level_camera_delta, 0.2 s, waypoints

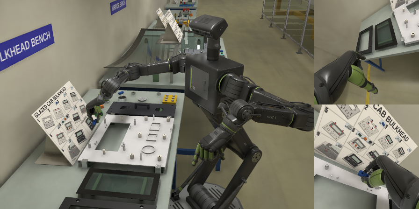R -331 720 1323, 0 100 0, -97 0 25, 3, tips 17 34 125, 18 58 126, 6 45 62, -10 43 56, -22 42 51. L 179 650 875, -1 100 0, 95 1 31, 71, tips 15 13 123, 16 -104 124, 6 -43 74, -10 -40 66, -21 -39 60. Base. Camera 846, -1 43 90, 100 1 0

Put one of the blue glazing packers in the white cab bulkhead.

R499501501500500500497t504526489i503475488r500499500l500500501 L499500500501499500501t500500500i500499500m500500500r500500499l500500500 B510511559
